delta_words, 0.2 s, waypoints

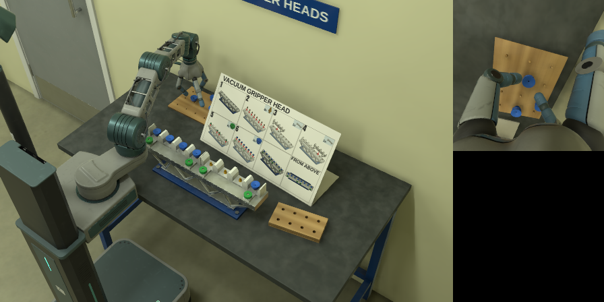R -196 1514 1865, 0 100 -1, 92 0 38, 42, tips 0 -30 157, 124 0 138, 0 31 158, -124 0 138. Base. Camera 1579, -2 71 70, 100 3 0

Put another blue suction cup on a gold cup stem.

R right 1 down 8 tipaway 0 close 1t500500500i500500500m500500500r500500500 B500500500
